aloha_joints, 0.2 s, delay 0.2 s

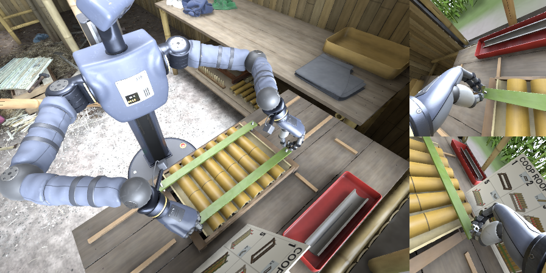R joints 90 34 -89 87 80 -55 17, 629 -78 886, 0 0 -100, 77 63 0, 10, tips 16 33 124, 24 57 125, 7 59 125, -10 42 56, -22 42 51. L joints 70 57 -62 100 45 -94 73, 594 371 887, 0 0 -100, -77 -63 0, 8, tips 15 -37 124, 24 -62 125, 6 -57 125, -10 -43 56, -22 -42 51. Torso joints 576. Base. Camera 840 -104 1552, -55 29 -79, 54 84 -7
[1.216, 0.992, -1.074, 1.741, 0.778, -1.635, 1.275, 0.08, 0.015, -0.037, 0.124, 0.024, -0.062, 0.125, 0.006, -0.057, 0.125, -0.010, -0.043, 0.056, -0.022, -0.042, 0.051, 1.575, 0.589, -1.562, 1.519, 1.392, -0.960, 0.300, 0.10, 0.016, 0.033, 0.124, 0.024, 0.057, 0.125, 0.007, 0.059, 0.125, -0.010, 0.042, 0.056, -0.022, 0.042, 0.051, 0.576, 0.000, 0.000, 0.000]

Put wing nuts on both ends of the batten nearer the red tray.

[1.203, 0.997, -1.076, 1.743, 0.773, -1.622, 1.279, 0.00, 0.016, -0.047, 0.121, 0.023, -0.055, 0.123, 0.007, -0.055, 0.124, -0.010, -0.043, 0.056, -0.021, -0.041, 0.052, 1.565, 0.590, -1.563, 1.517, 1.386, -0.953, 0.297, 0.00, 0.016, 0.043, 0.121, 0.023, 0.053, 0.124, 0.006, 0.053, 0.123, -0.011, 0.041, 0.057, -0.022, 0.042, 0.050, 0.576, 0.000, 0.000, 0.000]
